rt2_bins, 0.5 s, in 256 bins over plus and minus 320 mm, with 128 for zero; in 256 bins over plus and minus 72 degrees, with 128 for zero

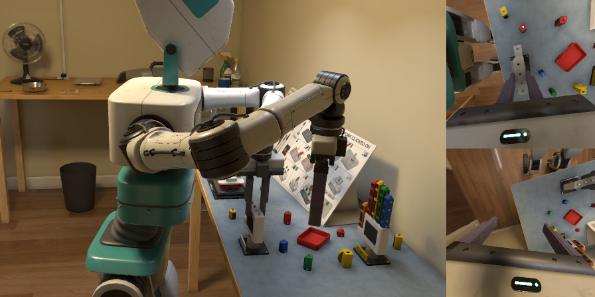R 430 -281 1117, 0 0 -100, 19 98 0, 128. L 316 -13 962, 0 0 -100, 98 22 0, 29. Base. Camera 242 -1217 1553, -2 95 -32, 100 4 5

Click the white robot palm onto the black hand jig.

0 128 128 128 128 128 128 0 128 128 124 128 128 128 255 128 128 128
